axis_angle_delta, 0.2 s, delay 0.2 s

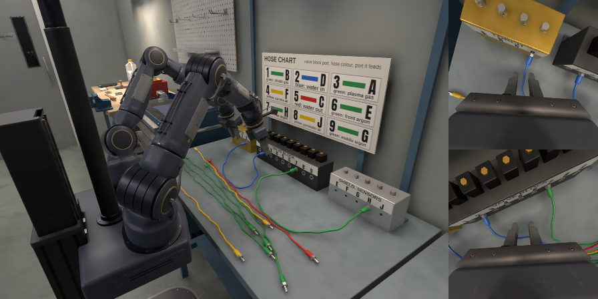R 587 27 117, 33 -11 -94, -32 -95 0, 22. L 595 278 103, 33 9 -94, 27 -96 0, 22. Base. Camera -25 -769 575, 43 81 -41, 87 -49 -7

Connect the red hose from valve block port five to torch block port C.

right position: -2.2 -9.8 -0.3; rotation: 0.00 0.00 -1.00 15.7
left position: -3.2 0.3 0.7; rotation: 0.00 0.01 1.00 13.4
